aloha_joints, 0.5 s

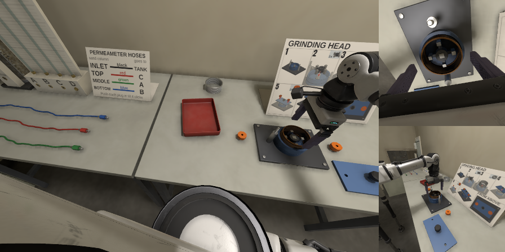R joints 88 101 -78 107 104 -98 -77, 631 -253 97, 0 0 -100, 99 15 0, 110. Torso joints 505. Base. Camera 242 22 489, 59 18 -78, 29 -96 0
[1.530, 1.759, -1.356, 1.865, 1.818, -1.719, -1.345, 1.00, 0.505, 0.000, 0.000, 0.000]

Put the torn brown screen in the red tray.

[1.533, 1.722, -1.391, 1.889, 1.774, -1.694, -1.337, 1.00, 0.505, 0.000, 0.000, 0.000]
